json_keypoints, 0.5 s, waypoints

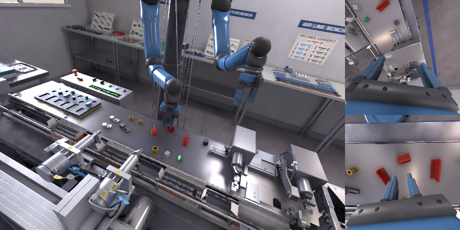R 545 -137 969, -1 0 -100, 43 90 -1, 26. L 661 161 1185, 21 -2 -98, -38 92 -10, 94. Base. Camera 1206 -318 1523, -78 23 -58, 20 97 12
{"right": {"points": [546.2, -136.4, 1088.7, 535.4, -157.7, 968.9, 554.9, -116.3, 968.5]}, "left": {"points": [635.8, 162.7, 1302.7, 639.2, 213.0, 1179.7, 682.8, 108.2, 1190.9]}, "base": [0.0, 0.0, 0.000]}

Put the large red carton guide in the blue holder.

{"right": {"points": [605.0, -42.3, 1071.8, 594.4, -62.6, 951.7, 615.5, -21.4, 951.8]}, "left": {"points": [636.0, 162.8, 1302.5, 639.3, 213.1, 1179.6, 682.9, 108.3, 1190.8]}, "base": [0.0, -0.1, 0.000]}
